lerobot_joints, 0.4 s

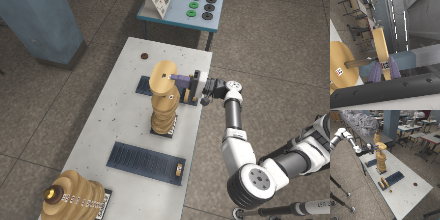R joints -46 107 95 135 -8 -88 -16, 778 -120 440, 100 1 0, 0 0 100, 21. Torso joints 671. Base. Camera 697 348 1057, 11 -47 -88, -97 -25 1
{"j1.pos": -46.1, "j2.pos": 106.8, "j3.pos": 95.4, "j4.pos": 135.5, "j5.pos": -7.7, "j6.pos": -87.8, "j7.pos": -15.7, "grip.pos": 19, "t1.pos": 671.3, "forward.pos": 0.0, "left.pos": 0.0, "turn_left.pos": 0.0}

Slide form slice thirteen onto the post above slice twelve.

{"j1.pos": -45.9, "j2.pos": 105.4, "j3.pos": 97.9, "j4.pos": 136.3, "j5.pos": -4.7, "j6.pos": -88.4, "j7.pos": -16.5, "grip.pos": 0, "t1.pos": 671.4, "forward.pos": 0.0, "left.pos": 0.0, "turn_left.pos": 0.0}
